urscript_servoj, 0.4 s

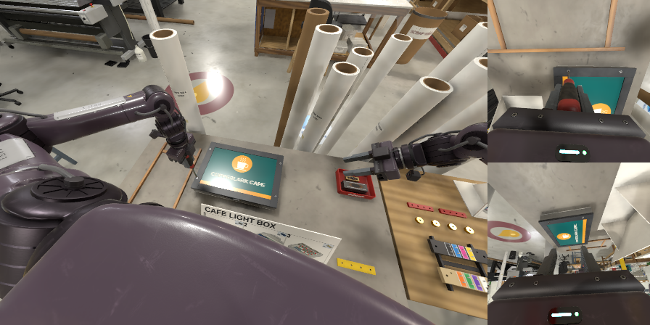R joints 81 57 -87 86 -65 36 30, 516 -186 1176, -6 71 -71, -100 -8 1, 47. L joints 42 81 -54 113 -82 -11 34, 367 377 1080, -1 0 -100, 100 8 -1, 29. Torso joints 948. Base. Head 23 57. Camera 118 26 1645, 50 21 -84, 39 -92 0
servoj([1.4122, 1.0030, -1.5154, 1.4992, -1.1308, 0.6331, 0.5175]) # right
rq_move(147) # right
servoj([0.7272, 1.4084, -0.9442, 1.9771, -1.4314, -0.1903, 0.5899]) # left
rq_move(188) # left
set_torso([0.948])
set_base([0.000, 0.000, 0.0000])
set_head([0.3990, 0.9993])

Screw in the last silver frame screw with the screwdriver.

servoj([1.4128, 1.0017, -1.5154, 1.4980, -1.1314, 0.6331, 0.5180]) # right
servoj([0.7242, 1.4131, -0.9539, 1.9847, -1.4138, -0.2016, -0.0772]) # left
rq_move(254) # left
set_base([0.000, 0.000, 0.0001])
